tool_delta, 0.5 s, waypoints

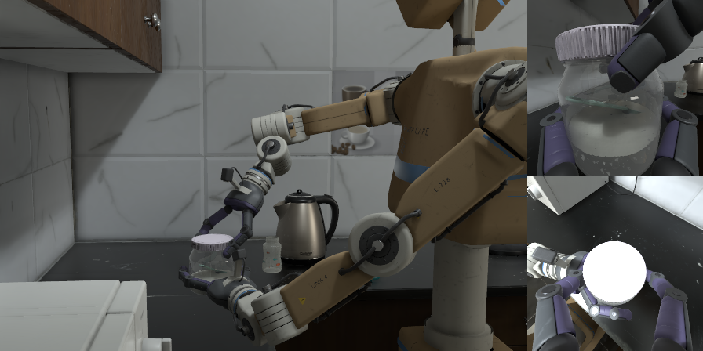R -96 279 1115, -51 72 -48, -68 0 73, 71, tips 0 -45 146, 0 43 146. L -112 328 1141, -50 -14 86, 87 0 50, 85, tips 0 54 146, 0 -48 146. Camera 485, 0 12 99, 100 0 0

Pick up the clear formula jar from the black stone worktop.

R500500500500500500485t500535492i500450483 L500500500500500500490t500492500i500503500
